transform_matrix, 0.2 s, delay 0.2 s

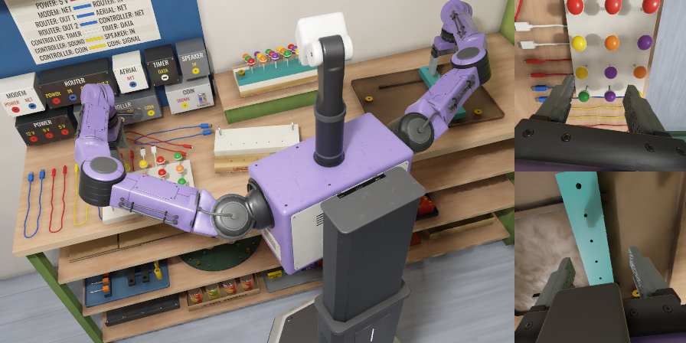R 426 -722 100, 0 0 -100, -31 -95 0, 76. L 561 399 170, 0 0 -100, -90 44 0, 66. Base. Camera -591 426 1159, 64 -25 -73, -46 -89 -9
right matrix: 0.951 -0.308 -0.003 0.426 -0.308 -0.951 0.002 -0.722 -0.004 -0.001 -1.000 0.100; gripper: 0.076
left matrix: -0.440 -0.898 0.001 0.561 -0.898 0.440 -0.002 0.399 0.002 -0.001 -1.000 0.170; gripper: 0.066
base: 0.000 0.000 0.000

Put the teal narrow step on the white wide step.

right matrix: 0.949 -0.316 0.005 0.406 -0.316 -0.949 0.001 -0.707 0.004 -0.002 -1.000 0.075
left matrix: -0.440 -0.898 0.001 0.561 -0.898 0.440 -0.003 0.399 0.002 -0.002 -1.000 0.170
